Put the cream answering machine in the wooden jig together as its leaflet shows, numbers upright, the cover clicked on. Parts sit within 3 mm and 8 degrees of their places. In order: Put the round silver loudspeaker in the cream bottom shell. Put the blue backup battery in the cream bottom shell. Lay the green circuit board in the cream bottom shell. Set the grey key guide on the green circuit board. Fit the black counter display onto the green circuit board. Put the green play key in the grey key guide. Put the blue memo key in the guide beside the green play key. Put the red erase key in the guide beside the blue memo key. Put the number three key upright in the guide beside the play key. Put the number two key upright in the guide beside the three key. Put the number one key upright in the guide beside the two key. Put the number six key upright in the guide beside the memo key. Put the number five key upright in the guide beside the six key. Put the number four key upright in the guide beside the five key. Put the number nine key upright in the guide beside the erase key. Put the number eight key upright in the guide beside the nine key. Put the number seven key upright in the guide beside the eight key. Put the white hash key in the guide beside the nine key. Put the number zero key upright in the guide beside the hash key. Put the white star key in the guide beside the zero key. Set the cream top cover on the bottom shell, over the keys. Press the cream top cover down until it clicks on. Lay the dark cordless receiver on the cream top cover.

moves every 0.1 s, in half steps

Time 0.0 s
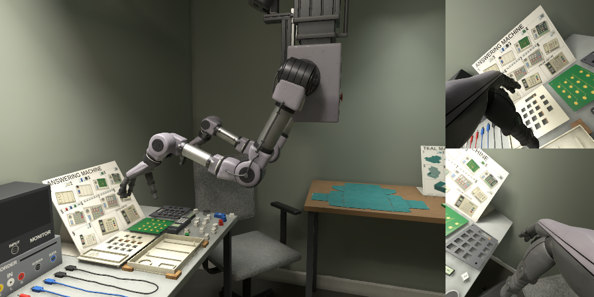C508 R464578661500600500405500532096t515488623i526605624m505606625r484606622l460602603e553559619 L426587551500600500595500468096t515512623i526395624m505394625r484394622l460398603e525561531

hold
Lm500502500
Lm500519499r501511501l500502501
Lm500544485r504542494l505524507
Li500501500m500556462r505564467l511553495
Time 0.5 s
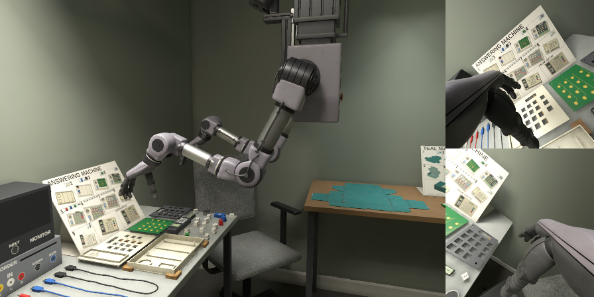C508 R464578661500600500405500532096t515488623i526605624m505606625r484606622l460602603e553559619 L426587551500600500595500468087t515512623i526395624m505426618r486421621l463411608e525561531

Lm500543456r504553447l512561468
Lm500520467r501525456l508541453
Lm500505486r500504477l502513464
Lm500501493r500501493l499499484
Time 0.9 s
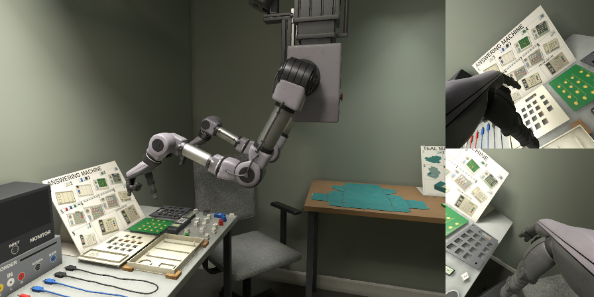C508 R464578661500600500405500532096t515488623i526605624m505606625r484606622l460602603e553559619 L426587551500600500595500468071t515512623i526396624m505457579r489460571l473463564e525561531

Li500501501m500500495r500500495l500499494
R500482500 L503508501t500497501i499508501l500500496
R500454500 L506520504500502500500t500493501i499509501
R500422500 L508528506t500490501i499511500l500500499
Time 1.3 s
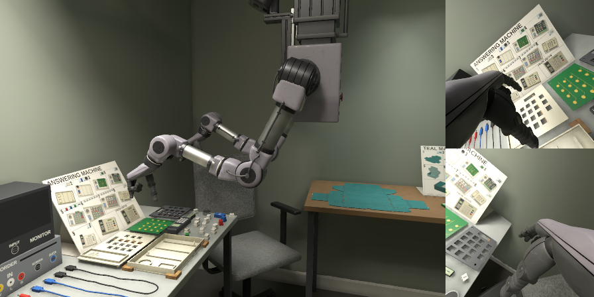C508 R464571661500600500405500532096t515488623i526605624m505606625r484606622l460602603e551558619 L427590552500600500595500468062t515508624i525404626m505457574r489460567l473463560e526562531

R500400500 L510530505500502500500t500489501i499509500
R499390503 L513534506500504500500t500489500i499510500
R500384506 L516542509500504500500t500489500i499510500
R511412532 L516548509500504500500t500489500i500505500
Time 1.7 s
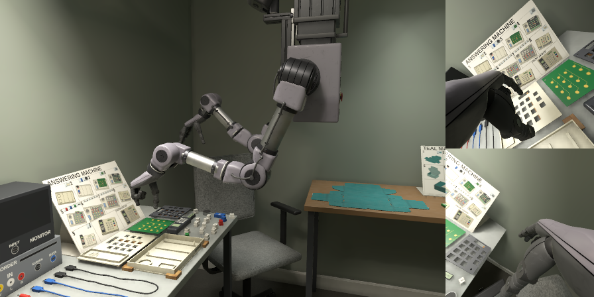C508 R464548662500600500405500531096t515488623i526605624m505606625r484606622l460602603e541551621 L430598553500600500594500465043t515494624i524416626m505457574r489460567l473463560e530563531

R524452572 L516550509500504500500t500495500i500505500
R532482601 L517548511500504500500t500496500i500504500
R535494611 L519550510500504500500t500497500
R537498610 L518550509500504500500t500498500
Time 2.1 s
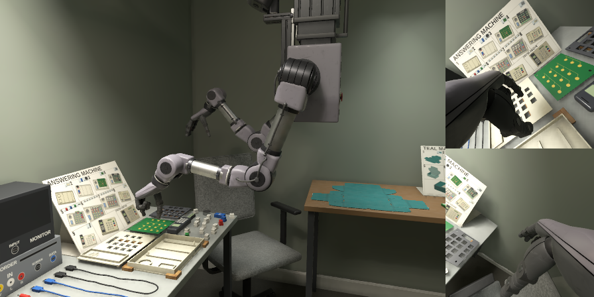C508 R471544683501600500405501531096t515488623i526605624m505606625r484606622l460602603e544550644 L433608555500600500593500462035t515489625i523420626m505457574r489460567l473463560e534565532

R536500606 L516550509500504500500t500502500
R534500609 L513542508t500497500i500506500r500500499l500500499
R534502609 L510530505501502502500t499500500i500500501l500499500
R531502593 L508524504t500498500i500501500
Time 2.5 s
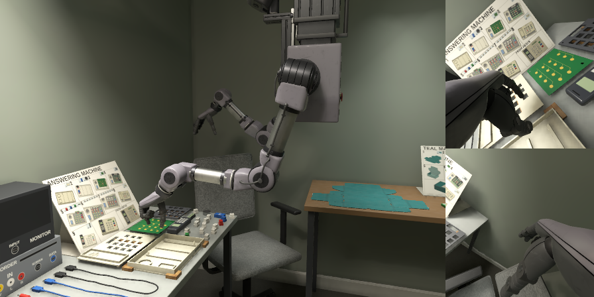C508 R478544706501600500405501532096t515488623i526605624m505606625r484606622l460602603e556546668 L436616557500600500592500461033t515488625i523423626m505457574r489460566l473462559e537566532

R524500574 L508524504500502500500t500499500i500497500
R514500546 L505518502
R504500518 L503508501498502501500l500501500
hold
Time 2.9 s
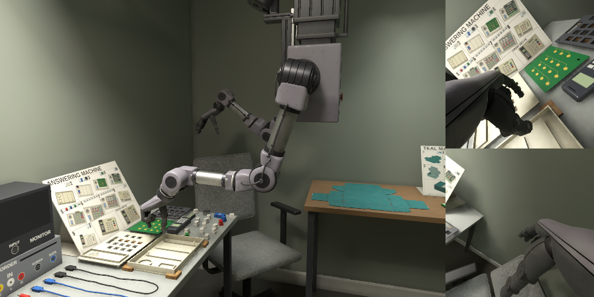C508 R480544714500600500405500532096t515488623i526605624m505606625r484606622l460602603e562542677 L437620557500600499591500459033t515487625i523421626m505457574r489460566l473462560e538566532

R500500500 L500500500500500500500
hold
B499499496
B496496485
B492492470
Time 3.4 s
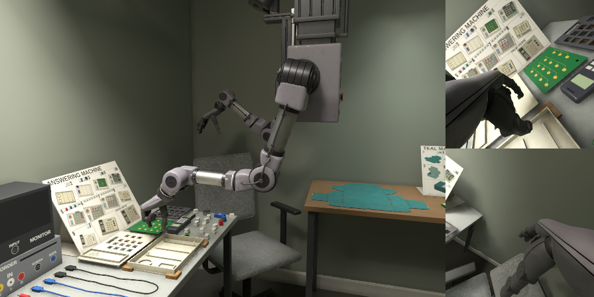C508 R483544716500600500406500533096t515488623i526605624m505606625r484606622l460602603e565543677 L437619560500600500591500458033t515487625i523421626m505457574r489460566l473463560e538566533

B487488455
B483485444
B481483436
B480482429
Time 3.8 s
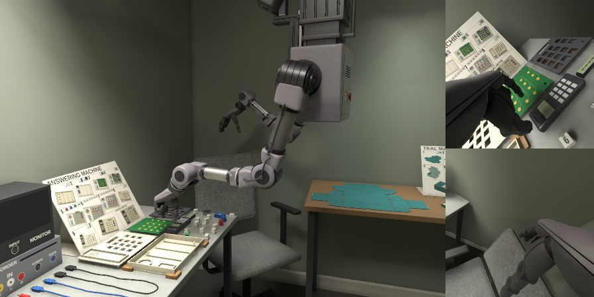C508 R517544734500600500412500548096t515488623i526605624m505606625r484606622l460602603e591543683 L447619587500600500583500444033t515487625i523421626m505457574r489460566l473463560e541566545

B479481426
B479481427
B480482431
B481484437
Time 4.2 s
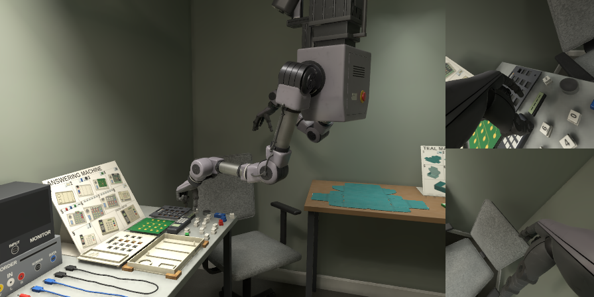C508 R566544750500600500424500565096t515488623i526605624m505606625r484606622l460602603e627543684 L466620621500600500569500428033t515487625i523421626m505457574r489460566l473463560e549566560

B484487446
B488490458
B493493473
hold
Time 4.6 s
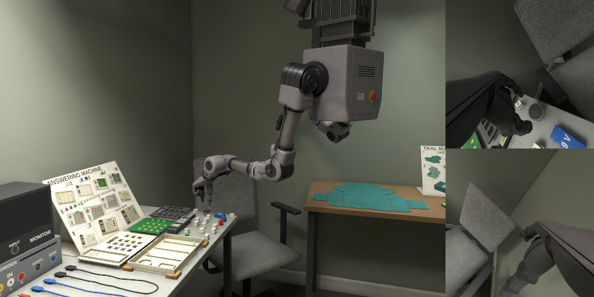C508 R596544754500600500433500575096t515488623i526605624m505606625r484606622l460602603e648543680 L480620639500600500559500419033t515487625i523421626m505457574r489460566l473463560e555566567

hold
hold
hold
hold
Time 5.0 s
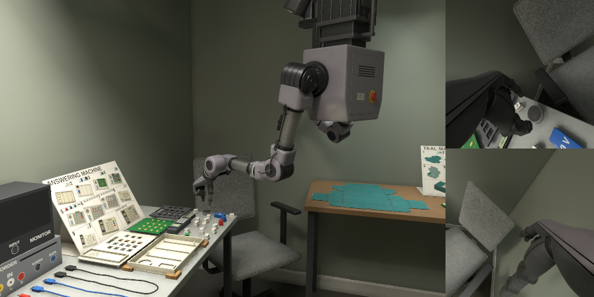C508 R596544754500600500434500575096t515488623i526605624m505606625r484606622l460602603e648543680 L480620639500600500559500419033t515487625i523421626m505457574r489460566l473463560e555566567

hold
hold
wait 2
L500516500
L501534502
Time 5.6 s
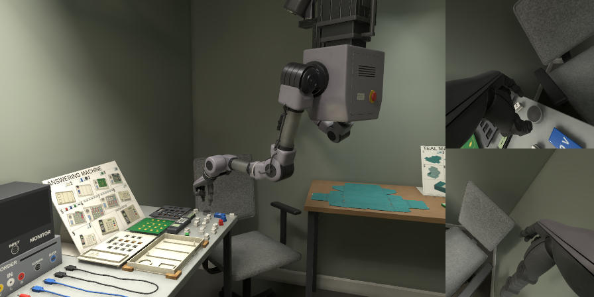C508 R596544754500600500434500575096t515488623i526605624m505606625r484606622l460602603e648543680 L480621640500600500559500419033t515487625i523421626m505457574r489460566l473463560e555566567

L501546502
L501544502
L500540500
L500532500
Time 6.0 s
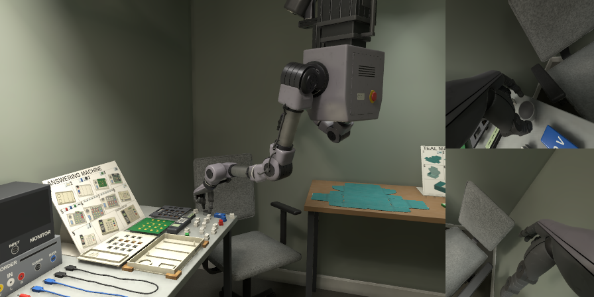C508 R596544754500600500434500575096t515488623i526605624m505606625r484606622l460602603e648543680 L481630640500600500559500419033t515487625i523421626m505457574r489460566l473463560e553565568

L500516500
hold
hold
Lt500497500i500504500
Lt500495500i500505500
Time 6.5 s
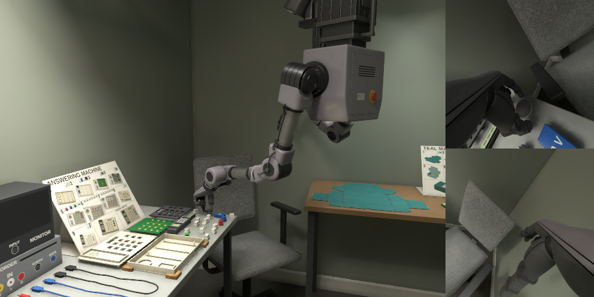C508 R596544754500600500434500575096t515488623i526605624m505606625r484606622l460602603e648543680 L481632640500600500559500419031t515486625i523422626m505457574r489460566l473463560e553565568

Li500505500
Lt500496500i500505500
Lt500496500i500506500
Lt500496500i500506500
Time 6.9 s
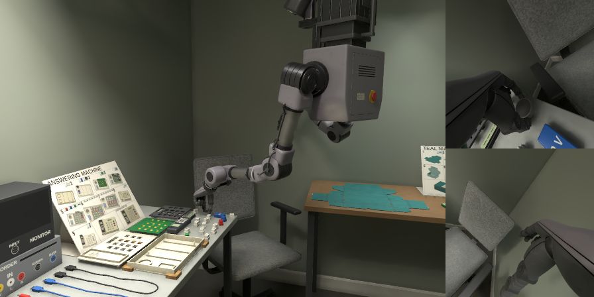C508 R596544754500600500434500575096t515488623i526605624m505606625r484606622l460602603e648543680 L481632640500600500559500419023t515481625i523429626m505457574r489460566l473463560e553565568

Lt500495500i500506500
Lt500497499i500504499
Lt501492499i500507498m500500497r500499498l500500498
Lt501491498i499508497r500500497
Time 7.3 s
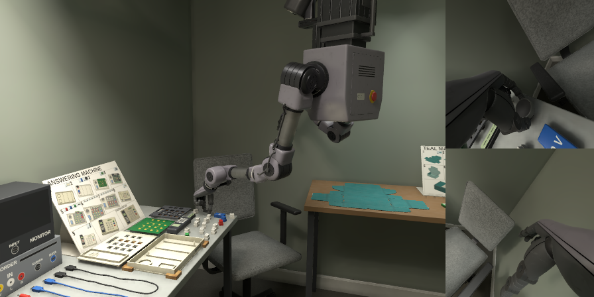C508 R596544754500600500434500575096t515488623i526605624m505606625r484606622l460602603e648543680 L481632640500600500559500419022t515480625i522430626m505457573r489460565l473463559e553565568

L500488500t501489498i499509498m500500497l500500497
L500466500t501490498m500500497r500500497
L496450489m500500497r500500497l500500498
L489450468i499510498m500500497l500500498
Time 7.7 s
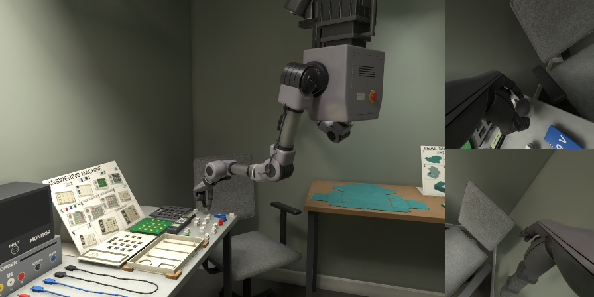C508 R596544754500600500434500575096t515488623i526605624m505606625r484606622l460602603e648543680 L480624638499600500559500419021t514479624i523430626m505456569r489460561l473463556e554566567

L479464442m500500497r500500497l500500498
L469484418
L465496400t502491499m500500497r500499497l500499498
L463500394
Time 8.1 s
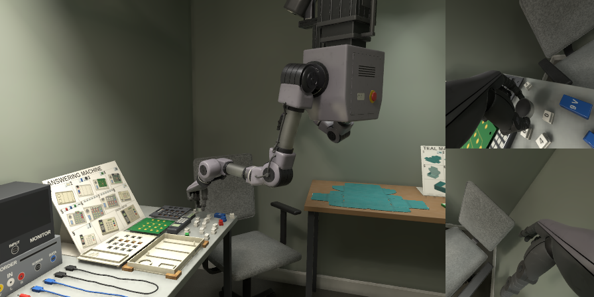C508 R596544754500600500434500575096t515488623i526605624m505606625r484606622l460602603e648542680 L474621620499600500559500419021t514480624i522430626m505456566r488459558l473462554e551568553

L464500398
L463500401m500499498r500499499l500499498
L461500397
L463500396
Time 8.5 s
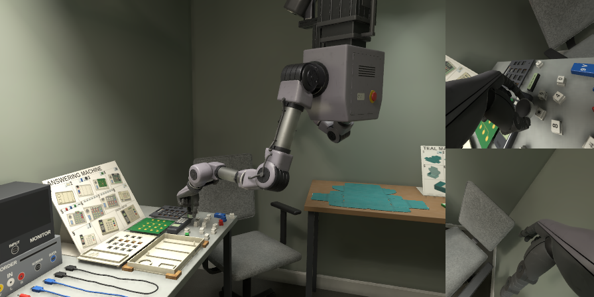C508 R596544754500600500434500575096t515488623i526605624m505606625r484606622l460602603e648542680 L466621598500600500559500419022t514480624i522431626m505456563r488458557l473461552e544566531

L464500398r500499499l500499499
L464500398
L461500397
L464500398
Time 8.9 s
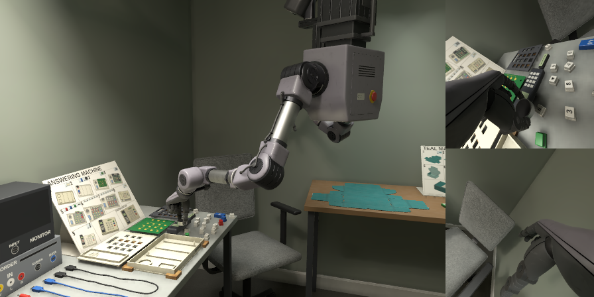C508 R596544754500600500434500575096t515488623i526605624m505606625r484606622l460602603e648542680 L458621577500600500559500419022t514480624i522431626m505455563r488457556l472460551e535557510

L464500398
L464500398
L465500400
L463500396
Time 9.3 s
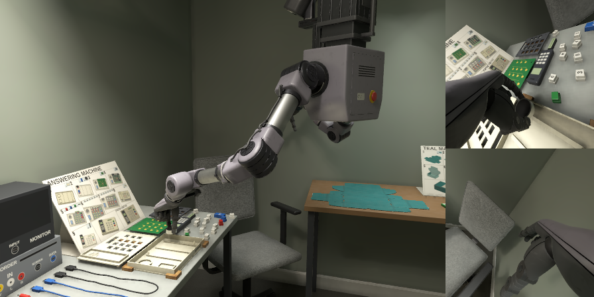C508 R596544754500600500434500575096t515488623i526605624m505606625r484606622l460602603e648542680 L450621555500600500559500419022t514480624i522431626m505455563r488457556l472460551e528544495

L461500397
L461500397
L463500396499500498500
L463500396
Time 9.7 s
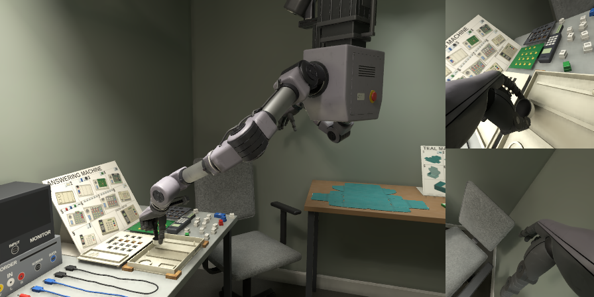C508 R596544754500600500434500575096t515488623i526605624m505606625r484606622l460602603e648543680 L442621532500600500559500419022t514480624i522431626m505455563r488457556l472460551e520530488

L465502400
L466506404
L473516425500500500500
L484534461
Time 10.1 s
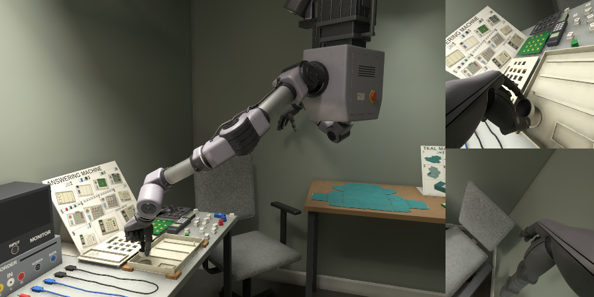C508 R596544754500600500434500575096t515488623i526605624m505606625r484606622l460602603e648543680 L435624514500600500559500419022t514480624i522431626m505455563r488457556l472460551e514528490

L499538490
L503522501
hold
hold
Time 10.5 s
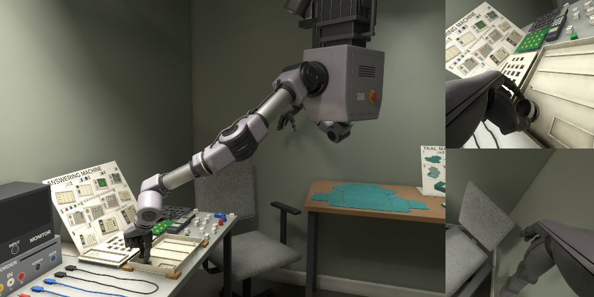C508 R596544754500600500434500575096t515488623i526605624m505606625r484606622l460602603e648543680 L436628514500600500559500419022t514480624i522431626m505455563r488457556l472460551e513532496

hold
Lt503490499
hold
hold
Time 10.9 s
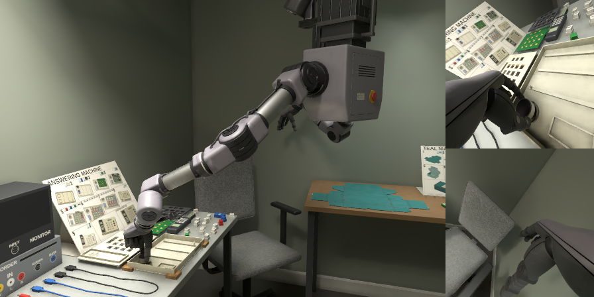C508 R596544754500600500434500575096t515488623i526605624m505606625r484606622l460602603e648543680 L436628514500600500559500419022t516480625i522430626m505455563r488457556l472460551e513532496

L499512498
L499520498t501493499i499507499
L501516502t500498500i500502500
Lt500501500i500499500
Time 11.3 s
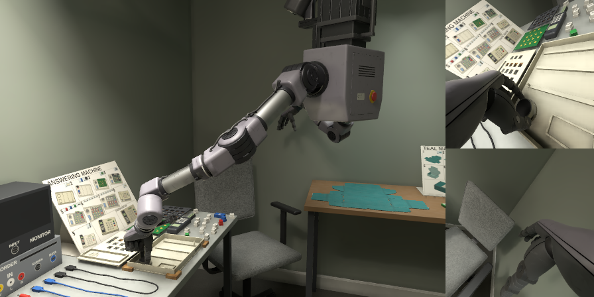C508 R596544754500600500434500575096t515488623i526605624m505606625r484606622l460602603e648543680 L436631514500600500559500419023t516480625i523430626m505455563r488457556l472460551e513535499

hold
Lt500501500
Lt500501500i500499500
Lt500503500i500497500
Lt500506500i501493500m500501503r500501503l500501502
Lm500500506r500502506l500501504
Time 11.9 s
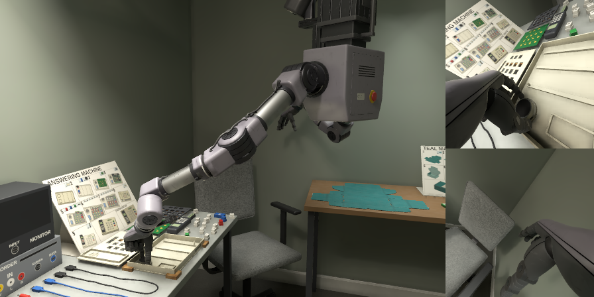C508 R596544754500600500434500575096t515488623i526605624m505606625r484606622l460602603e648543680 L436631514500600500559500419030t515485625i523424626m505456565r488458557l472461552e513535499

Lt500502500i501497500m500500506r500503507l500501505
Lt500499500m500500506r500501506l500501505
Lm500501505r500500504l500501504
Lm500501504r500500503l500501503
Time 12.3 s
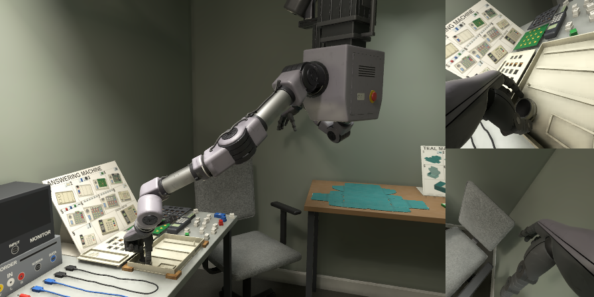C508 R596544754500600500434500575096t515488623i526605624m505606625r484606622l460602603e648543680 L436631514500600500559500419031t515485625i523422626m505457572r489460564l473462558e513535499

Lm500500503r500500502
Ll500500501
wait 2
L500476500
L501452504500502500500t500498500i500503500
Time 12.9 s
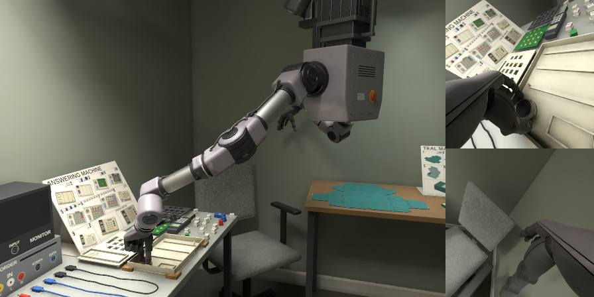C508 R596544754500600500434500575096t515488623i526605624m505606625r484606622l460602603e648543680 L436629514500600500559500419031t515485625i523422626m505456574r489460566l473462559e513533497

L513444525500506500500t499495500i499506500
L528456556500510500500t500494500
L543476580502516499500t500498499i500502499
L551492595502520499500t500493499i499507499m500500499r500500499l500500499
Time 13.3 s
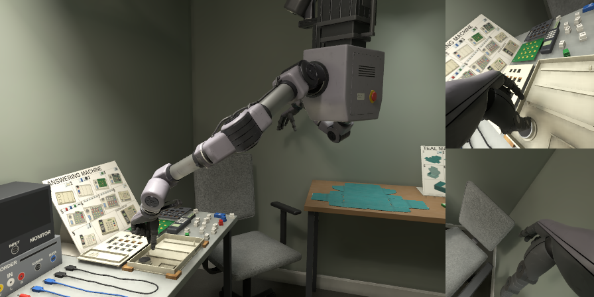C508 R596544754500600500434500575096t515488623i526605624m505606625r484606622l460602603e648543680 L441620524500600499553500415023t515480625i523428626m505456574r489460566l473462559e515524486

L552500598502520499500t500499500i500501500m500501500r500500501l500500501
L553500602502520499500t500499500m500501500r500500501
L553500602500520500500i500497500m500500501r500500501l500500501
L552500598500520500500
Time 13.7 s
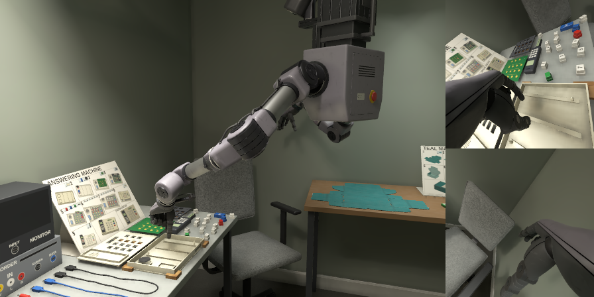C508 R596544754500600500434500575096t515488623i526605624m505606625r484606622l460602603e648543680 L452620545500600500540500408020t515479624i523429626m505457574r489460567l473462560e520530487

L552500598502520499500i500499500m500499500
L553500600502520499500
L553500600500518500500
L553500600500520500500
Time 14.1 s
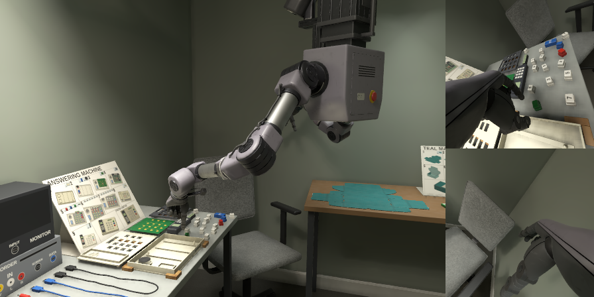C508 R596544754500600500434500575096t515488623i526605624m505606625r484606622l460602603e648543680 L463620566500600500526500404021t515479624i523428626m505456574r489460567l473462560e527544495

L553500602500520500500
L550500599500520500500
L553500600500520500500
L552500598502520499500
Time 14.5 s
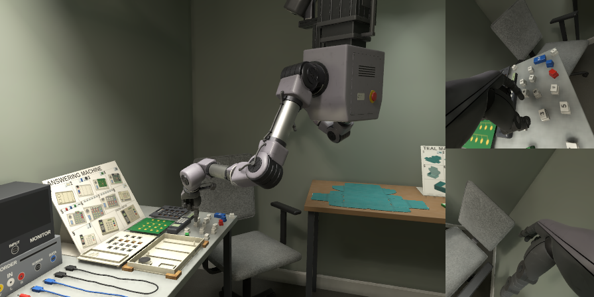C508 R596544754500600500434500575096t515488623i526605624m505606625r484606622l460602603e648543680 L474620588500600500512500401021t515479624i523428626m505456574r489460567l473462560e535558511

L552500598502520499500
L552500598500520500500
L552500598500520500500
L553500602500520500500
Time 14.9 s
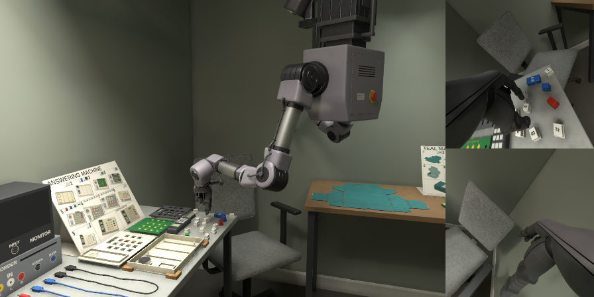C508 R596544754500600500434500575096t515488623i526605624m505606625r484606622l460602603e648543680 L486620609500600501497501400021t515479624i523428626m505456574r489460567l473462560e544566533

L550500599500518500500
L548504593500518500500
L537522570500514500500
L524536543500508500500
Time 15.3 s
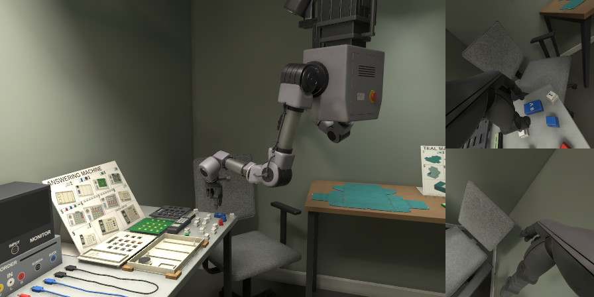C508 R596544754500600500434500575096t515488623i526605624m505606625r484606622l460602603e648543680 L495622628500600501484501401021t515479624i523428626m505456574r489460567l473462560e550568553

L511528519500504500500
hold
L498500501500500500500
L499500498
hold
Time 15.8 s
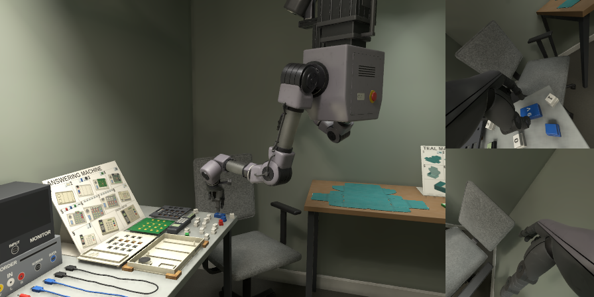C508 R596544754500600500434500575096t515488623i526605624m505606625r484606622l460602603e648543680 L497625630500600500482500402021t515479624i523428626m505456574r489460567l473462560e551568556

hold
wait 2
L500516500
L497530499498502501500
L498532501
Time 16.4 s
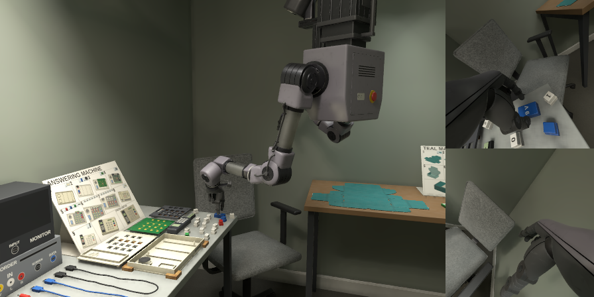C508 R596544754500600500434500575096t515488623i526605624m505606625r484606622l460602603e648543680 L497628630500600500482500402021t515479624i523428626m505456574r489460567l473462560e550567557

L500526500
L502518499
hold
hold
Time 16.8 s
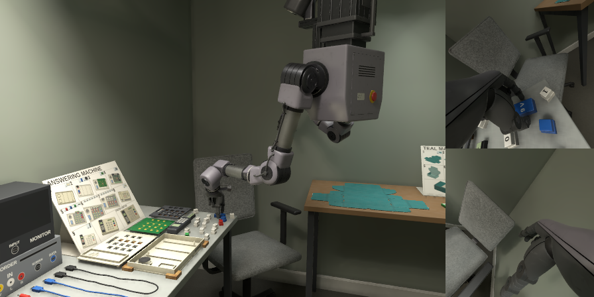C508 R596544754500600500434500575096t515488623i526605624m505606625r484606622l460602603e648543680 L497632630500600499481499402021t515479624i523428626m505456574r489460567l473462560e550567557

Lt500498500i500502500
Lt500495500i500505500
hold
Lt500496500i500505500
